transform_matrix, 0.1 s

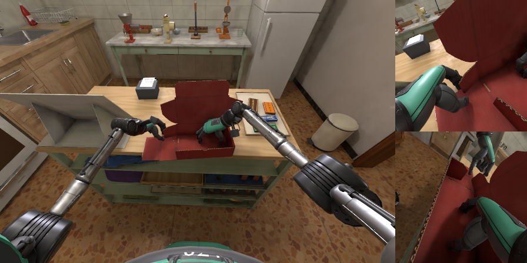R 548 -38 836, 0 1 -100, 14 99 1, 79, tips 15 -2 124, 24 94 126, 7 92 124, -10 41 65, -21 39 59. L 563 184 855, 3 -37 -93, -100 0 -3, 25, tips 15 -27 124, 24 -68 125, 6 -66 125, -10 -40 66, -22 -39 60. Base. Head 2 45. Camera 96 3 1394, 68 3 -73, 4 -100 0
right matrix: -0.990 0.143 -0.002 0.548 0.143 0.990 0.009 -0.038 0.003 0.009 -1.000 0.836; gripper: 0.079; thumb: 0.015 -0.002 0.124; index: 0.024 0.094 0.126; middle: 0.007 0.092 0.124; ring: -0.010 0.041 0.065; little: -0.021 0.039 0.059
left matrix: -0.015 -0.999 0.030 0.563 -0.931 0.003 -0.365 0.184 0.365 -0.033 -0.930 0.855; gripper: 0.025; thumb: 0.015 -0.027 0.124; index: 0.024 -0.068 0.125; middle: 0.006 -0.066 0.125; ring: -0.010 -0.040 0.066; little: -0.022 -0.039 0.060
base: 0.000 0.000 0.000
head: 0.038 0.784

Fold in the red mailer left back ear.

right matrix: -0.990 0.144 -0.013 0.546 0.144 0.989 -0.015 -0.041 0.011 -0.017 -1.000 0.820; gripper: 0.077; thumb: 0.015 0.001 0.125; index: 0.024 0.093 0.126; middle: 0.006 0.093 0.125
left matrix: -0.098 -0.992 0.081 0.561 -0.954 0.070 -0.292 0.178 0.284 -0.106 -0.953 0.857; gripper: 0.019; thumb: 0.015 -0.031 0.124; index: 0.024 -0.067 0.125; middle: 0.006 -0.063 0.125; little: -0.021 -0.039 0.060
base: 0.000 0.000 -0.001
head: 0.035 0.784
